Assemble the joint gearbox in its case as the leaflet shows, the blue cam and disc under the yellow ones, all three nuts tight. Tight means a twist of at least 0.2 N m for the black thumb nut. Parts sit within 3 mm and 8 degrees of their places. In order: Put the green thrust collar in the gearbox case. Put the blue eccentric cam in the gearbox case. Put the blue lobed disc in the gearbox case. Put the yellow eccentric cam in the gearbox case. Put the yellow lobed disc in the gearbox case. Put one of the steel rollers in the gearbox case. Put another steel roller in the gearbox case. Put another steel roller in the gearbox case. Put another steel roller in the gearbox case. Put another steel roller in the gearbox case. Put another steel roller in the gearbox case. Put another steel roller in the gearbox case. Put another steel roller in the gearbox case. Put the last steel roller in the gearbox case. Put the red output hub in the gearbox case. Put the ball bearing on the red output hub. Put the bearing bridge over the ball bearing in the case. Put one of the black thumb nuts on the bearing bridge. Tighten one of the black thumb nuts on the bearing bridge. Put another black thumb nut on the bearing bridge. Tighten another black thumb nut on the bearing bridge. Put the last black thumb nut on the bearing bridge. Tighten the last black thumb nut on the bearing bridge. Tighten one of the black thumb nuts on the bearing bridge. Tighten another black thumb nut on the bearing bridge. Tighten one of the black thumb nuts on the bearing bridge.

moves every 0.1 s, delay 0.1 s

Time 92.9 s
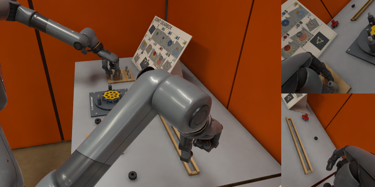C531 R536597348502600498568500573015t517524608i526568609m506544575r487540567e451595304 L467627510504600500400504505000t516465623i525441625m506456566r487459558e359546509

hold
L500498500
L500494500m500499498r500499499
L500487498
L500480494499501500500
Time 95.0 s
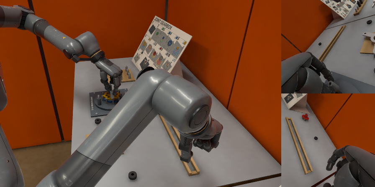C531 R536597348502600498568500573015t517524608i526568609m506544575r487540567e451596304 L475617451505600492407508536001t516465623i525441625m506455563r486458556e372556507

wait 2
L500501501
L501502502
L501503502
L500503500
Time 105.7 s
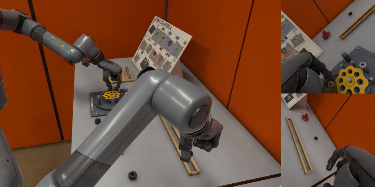C531 R536597348502600498568500573015t517524608i526568609m506544575r487540567e451595304 L474623472501600500401501486001t517467623i524442625m506456566r487458560e367560506

L500499500
hold
hold
hold
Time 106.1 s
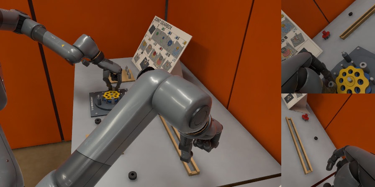C531 R536597348502600498568500573015t517524608i526568609m506544575r487540567e451595304 L474623472501600500401501486001t517467623i524442625m506456566r487458560e367560506

Lt500498499i500503499
Lt500499500i500501500
Lt500501500i500499500
Li500499500
Lt500502500i500498500
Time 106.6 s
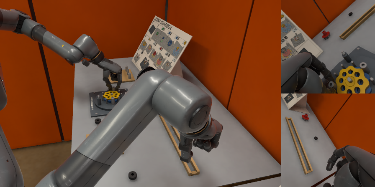C531 R536597348502600498568500573015t517524608i526568609m506544575r487540567e451595304 L474623472501600500401501486003t516468624i525441625m506456566r487458560e367560506

Lt500503500i500497500
hold
Li500497500m500500503r500501503
Lm500500506r500501505
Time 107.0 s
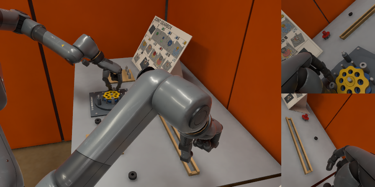C531 R536597348502600498568500573015t517524608i526568609m506544575r487540567e451595304 L474623472501600500401501486008t516471624i525438625m506456567r487459560e367560506

Lt501500500i500498500m500500506r500501505
L500498500m500500505r500500504
L500494500r500500502
L501487504
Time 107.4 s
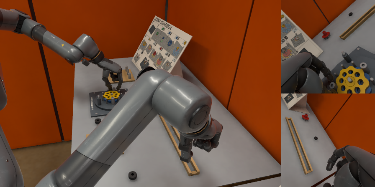C531 R536597348502600498568500573015t517524608i526568609m506544575r487540567e451595304 L474622472501600500401501486008t517471624i525436625m506456574r487459566e367560506

L503481511m500500501
L507481521500501501500
L511486532500502501500r500500501
L516492542500502500500
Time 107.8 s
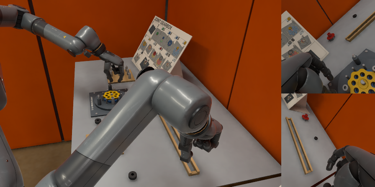C531 R536597348502600498568500573015t517524608i526568609m506544575r487540567e451595304 L477615481500600500401500487008t517471624i525436625m506456575r487459566e368553508

L518497551500502500500
L519500554500502500500
L519502553500503500500
L517507547
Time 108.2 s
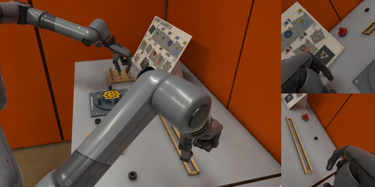C531 R536597348502600498568500573015t517524608i526568609m506544575r487540567e451595304 L484614501500600500400499490008t517471624i525436625m506456575r487459567e371551508

L513514537e516502498
L508517525501501500500
L504513514
L501508505
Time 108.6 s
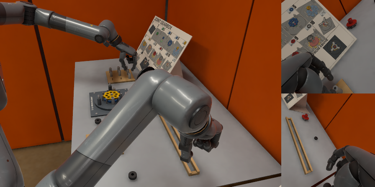C531 R536597348502600498568500573015t517524608i526568609m506544575r487540567e451595304 L489620515499600500400499492008t517471624i525436625m506456575r487459567e378551508

hold
L499501500
hold
L500500500
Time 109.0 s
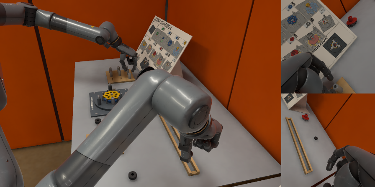C531 R536597348502600498568500573015t517524608i526568609m506544575r487540567e451595304 L489622516499600500400499492008t517471624i525436625m506456575r487459567e378552507

L500500500500500498500t499503500i500497500
L500501500500500496500
L499505500500500496500t500502500i500498500
L499510499500500497500
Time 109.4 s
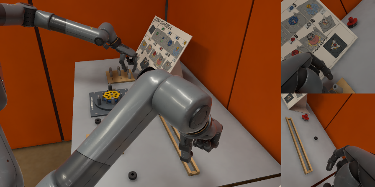C531 R536597348502600498568500573015t517524608i526568609m506544575r487540567e451595304 L489622516504600500400504492012t517474624i525433625m506456575r487459567e377553507

L499513499
L500510500
L500506500
hold
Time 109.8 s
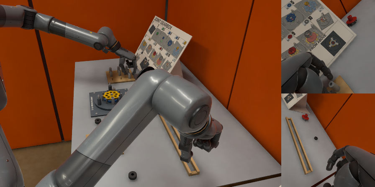C531 R536597348502600498568500573015t517524608i526568609m506544575r487540567e451595304 L489627516505600500400505492012t517474624i525433625m506456575r487459567e377556507

hold
hold
Lt500495500i500505500
hold
Lt500495500i500505500
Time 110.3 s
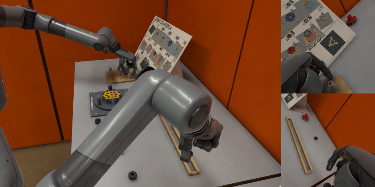C531 R536597348502600498568500573015t517524608i526568609m506544575r487540567e451595304 L489627515505600500400505492009t517472624i525436625m506456575r487459567e377556507

Lt500496500i500506500
Lt500496500i500505500
Lt500496500i500504500
Lt500498499i500504498
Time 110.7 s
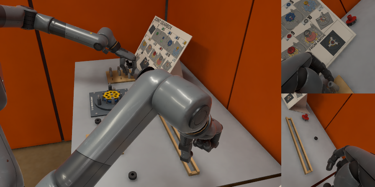C531 R536597348502600498568500573015t517524608i526568609m506544575r487540567e451595304 L489627515505600500400505492002t517467624i525441626m506456575r487459567e377556507

Lt501494498i500507497m500500498r500500498
Lt501491497i499511496m500500497r500500497
Lt501490497m500500497
L500498500t502490497m500500497r500500497
